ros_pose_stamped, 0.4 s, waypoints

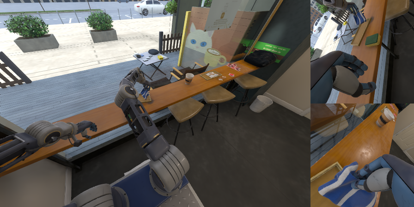R 852 -331 113, 10 12 -99, -10 -99 -13, 0, tips 11 31 106, 21 41 105, 4 44 106, -11 39 102. L 540 132 197, 0 0 -100, -75 67 0, 28, tips 12 -19 104, 18 -60 105, 3 -59 105, -10 -60 102. Head -28 46. Camera 134 -38 713, 61 -33 -72, -48 -88 0
right_pose: {position: {x: 0.8516, y: -0.3308, z: 0.1132}, orientation: {x: -0.995, y: 0.051, z: -0.048, w: 0.065}}
right_gripper: {position: 0.0000}
right_thumb: {thumb_x: 0.0114, thumb_y: 0.0308, thumb_z: 0.1059}
right_index: {index_x: 0.0211, index_y: 0.0408, index_z: 0.1052}
right_middle: {middle_x: 0.0038, middle_y: 0.0443, middle_z: 0.1057}
right_ring: {ring_x: -0.0109, ring_y: 0.0389, ring_z: 0.1025}
left_pose: {position: {x: 0.5403, y: 0.1321, z: 0.1966}, orientation: {x: 0.408, y: -0.913, z: 0.000, w: 0.001}}
left_gripper: {position: 0.0277}
left_thumb: {thumb_x: 0.0124, thumb_y: -0.0193, thumb_z: 0.1043}
left_index: {index_x: 0.0179, index_y: -0.0599, index_z: 0.1052}
left_middle: {middle_x: 0.0032, middle_y: -0.0593, middle_z: 0.1053}
left_ring: {ring_x: -0.0105, ring_y: -0.0604, ring_z: 0.1023}
head: {pan: -0.497, tilt: 0.797}

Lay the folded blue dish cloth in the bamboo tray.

right_pose: {position: {x: 0.8797, y: -0.2570, z: 0.0969}, orientation: {x: -0.986, y: 0.140, z: -0.058, w: 0.071}}
right_thumb: {thumb_x: 0.0138, thumb_y: 0.0523, thumb_z: 0.0980}
right_index: {index_x: 0.0167, index_y: 0.0320, index_z: 0.1016}
right_middle: {middle_x: 0.0040, middle_y: 0.0381, middle_z: 0.1027}
right_ring: {ring_x: -0.0108, ring_y: 0.0385, ring_z: 0.1023}
left_pose: {position: {x: 0.5403, y: 0.1322, z: 0.1966}, orientation: {x: 0.408, y: -0.913, z: 0.000, w: 0.001}}
left_gripper: {position: 0.0289}
left_thumb: {thumb_x: 0.0123, thumb_y: -0.0193, thumb_z: 0.1044}
left_middle: {middle_x: 0.0032, middle_y: -0.0601, middle_z: 0.1056}
